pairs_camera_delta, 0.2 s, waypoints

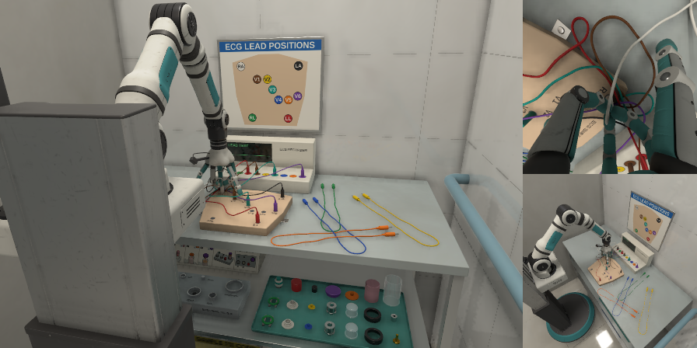R -148 44 1356, 3 93 36, 45 -33 83, 2, tips 0 -8 132, 97 -31 141, 6 6 133, -7 8 133, -97 -32 142. Base. Camera 570, -3 -94 -35

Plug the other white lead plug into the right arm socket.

position x=+1 y=+7 z=+2 rotation rx=-0.3 ry=+0.0 rz=+0.1 grip=-2 thumb thumb_x=+0 thumb_y=+15 thumb_z=-12 index index_x=-3 index_y=+1 index_z=+2 middle middle_x=-10 middle_y=-12 middle_z=-12 ring ring_x=+9 ring_y=-12 ring_z=-11 little little_x=+1 little_y=+1 little_z=+1 | base forward=+0 left=+0 turn_left=+0.0
